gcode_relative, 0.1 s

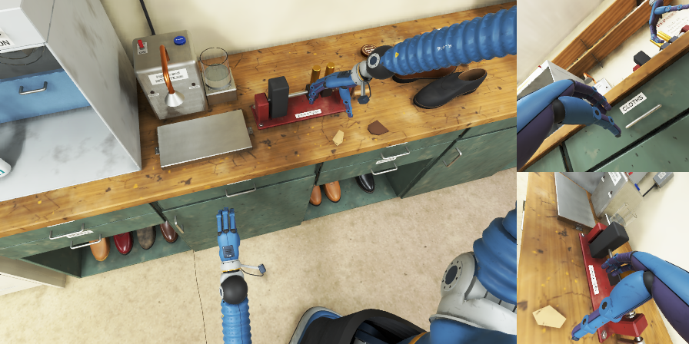R 541 -647 969, 0 0 -100, 100 0 0, 116, tips 15 -27 139, 23 111 142, 6 111 142, -11 111 137. L 677 -199 774, 56 -74 -37, -28 26 -93, 35, tips 15 -16 145, 23 -66 142, 6 -67 142, -10 -68 137. Camera 393 52 1717, 27 -42 -87, -86 -51 -2

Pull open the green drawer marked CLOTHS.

T2 G91 G1 X-2.6 Y-18.8 Z-7.8 A-1.4 B-2.3 C-1.6 S35.4
